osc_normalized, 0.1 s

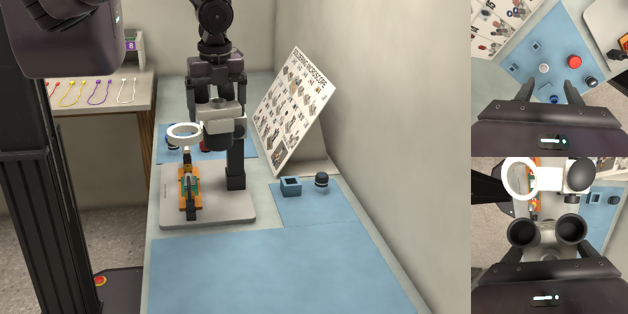R 333 -110 282, 0 0 -100, 99 13 0, 96. L 359 316 153, 0 1 -100, -70 -72 0, 60. Base. Camera 269 -968 655, 10 86 -49, 99 -12 -1

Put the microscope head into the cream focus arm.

[-0.013, 0.034, 0.010, 0.001, -0.001, 0.104, -0.36, 0.000, 0.000, 0.000, 0.000, 0.000, 0.000, -0.09, 0.000, 0.000, 0.000]
